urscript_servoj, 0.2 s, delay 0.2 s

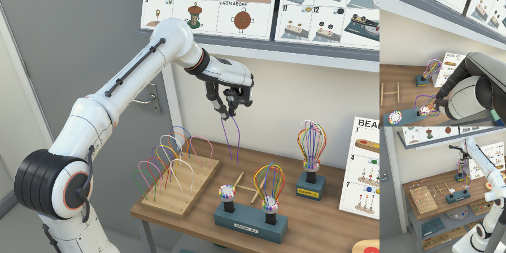R joints 19 -12 99 -44 75 22, 510 -218 427, 3 2 -100, 55 -84 0, 0, tips 21 54 177, 23 75 179, 9 62 100, -14 58 89, -30 57 81. Torso joints 556. Base. Camera -477 -362 1098, 79 21 -57, 15 -98 -14
servoj([0.3344, -0.2078, 1.7245, -0.7634, 1.3026, 0.3873])
rq_move(255)
set_thumb([0.021, 0.054, 0.177])
set_index([0.023, 0.075, 0.179])
set_middle([0.009, 0.062, 0.100])
set_ring([-0.014, 0.058, 0.089])
set_little([-0.030, 0.057, 0.081])
set_torso([0.556])
set_base([0.000, 0.000, 0.0000])

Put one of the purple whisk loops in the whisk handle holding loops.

servoj([0.4080, -0.0948, 1.5453, -0.9304, 1.5015, 0.4717])
set_thumb([0.022, 0.057, 0.176])
set_index([0.024, 0.072, 0.178])
set_little([-0.029, 0.056, 0.082])
set_base([0.000, 0.000, 0.0003])
